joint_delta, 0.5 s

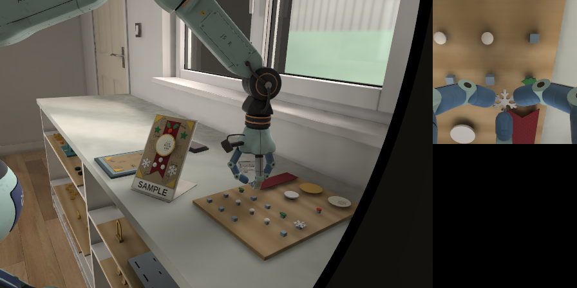R joints 21 50 76 4 46 -85, 544 -218 42, 0 0 -100, 47 88 0, 22, tips 0 -19 132, 17 8 133, -17 9 133. Torso joints 258. Base. Camera 60 -740 373, 55 78 -31, 83 -56 4

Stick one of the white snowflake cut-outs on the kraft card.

R391488504482502442485t500501500i497499498m503499499 B500500500
